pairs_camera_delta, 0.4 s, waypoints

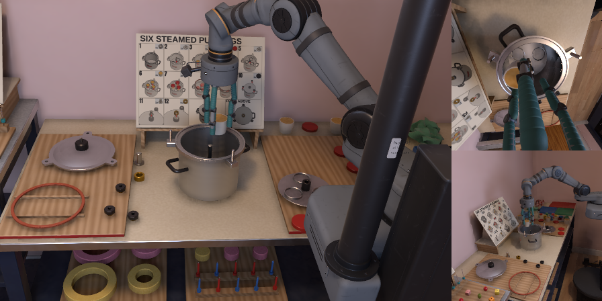R -27 -77 1354, -6 84 54, 71 42 -57, 62. Base. Camera 864, 7 -84 -54

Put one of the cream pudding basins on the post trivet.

position x=-4 y=+72 z=+46 rotation rx=+0.2 ry=+1.8 rz=+1.4 grip=-2 | base forward=+0 left=+0 turn_left=+0.0
